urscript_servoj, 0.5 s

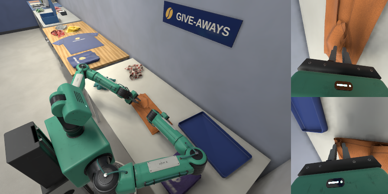R joints 89 28 -99 112 -135 85 8, 622 -73 31, 63 -9 -77, -76 11 -64, 18. L joints 100 59 -111 127 47 -60 -15, 580 242 43, 63 -9 -77, -77 10 -63, 18. Torso joints 504. Base. Camera 71 -511 950, 45 57 -69, 79 -62 0
servoj([1.5451, 0.4813, -1.7312, 1.9509, -2.3522, 1.4804, 0.1313]) # right
rq_move(213) # right
servoj([1.7368, 1.0351, -1.9431, 2.2174, 0.8162, -1.0530, -0.2685]) # left
rq_move(212) # left
set_torso([0.504])
set_base([0.000, 0.000, 0.0000])

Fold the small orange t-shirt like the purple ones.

servoj([1.5681, 0.4956, -1.6839, 2.0113, -2.1800, 1.5208, 0.0671]) # right
servoj([1.8115, 1.0571, -1.9429, 2.2681, 1.0291, -1.1276, -0.3965]) # left
